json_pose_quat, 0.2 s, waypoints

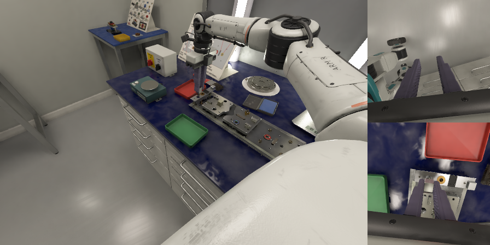R 595 -446 94, 0 0 -100, 14 -99 0, 19. L 351 238 179, 0 0 -100, 100 -3 0, 35. Base. Head -34 46. Camera 137 -46 484, 57 -39 -72, -57 -82 0
{"right": {"position": [0.595, -0.446, 0.094], "rotation": [0.002, 0.998, 0.070, -0.001], "gripper": 0.019}, "left": {"position": [0.351, 0.238, 0.179], "rotation": [0.002, 0.716, 0.698, 0.000], "gripper": 0.035}, "base": [0.000, 0.000, 0.000], "head": [-0.601, 0.800]}

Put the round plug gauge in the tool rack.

{"right": {"position": [0.595, -0.446, 0.085], "rotation": [0.002, 0.998, 0.070, 0.000], "gripper": 0.014}, "left": {"position": [0.350, 0.239, 0.179], "rotation": [0.000, 0.713, 0.701, 0.001]}}
